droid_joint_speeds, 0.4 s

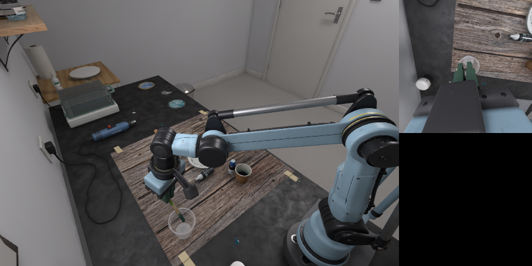R joints -43 13 105 -3 83 24, 320 282 173, 13 4 -99, 33 -94 0, 9. Camera 6 388 657, 63 -45 -64, -60 -80 -2

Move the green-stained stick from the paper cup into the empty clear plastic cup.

[0.00, 0.11, 0.46, 0.00, 0.00, 0.00, 0.93]
